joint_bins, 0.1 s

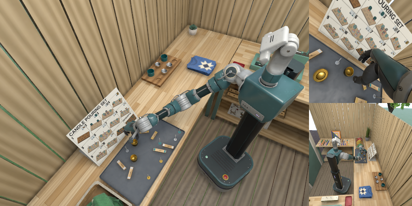R joints 43 25 -18 73 -3 -97 67, 650 -361 114, 0 1 -100, 40 -92 -1, 56, tips 15 11 125, 23 82 125, 6 82 125, -10 40 66, -22 39 59. Torso joints 697. Base. Camera 808 226 1187, -31 -53 -79, -82 58 -6

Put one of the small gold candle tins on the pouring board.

126 127 128 126 127 132 129 148 128 128 128 128 128 128 128 128 128 128 128 128 128 128 128 128 128 128 128
